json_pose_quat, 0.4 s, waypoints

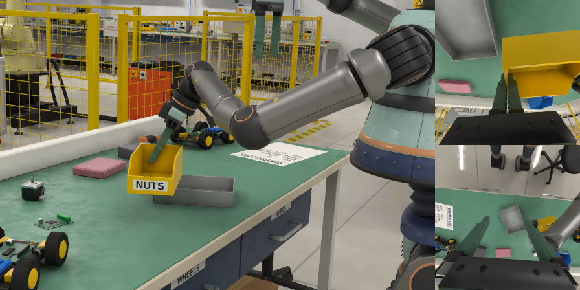R 411 -5 380, 0 0 -100, 0 100 0, 80. L 609 178 124, 42 18 -89, -41 91 -1, 2. Camera -201 1404 487, 45 -87 -22, -88 -47 4
{"right": {"position": [0.411, -0.005, 0.380], "rotation": [0.000, 0.000, -1.000, 0.000], "gripper": 0.080}, "left": {"position": [0.609, 0.178, 0.124], "rotation": [0.233, -0.207, 0.949, 0.045], "gripper": 0.002}}

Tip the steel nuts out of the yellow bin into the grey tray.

{"right": {"position": [0.410, -0.005, 0.380]}, "left": {"position": [0.592, 0.141, 0.186], "rotation": [0.238, -0.114, 0.964, 0.000], "gripper": 0.000}}
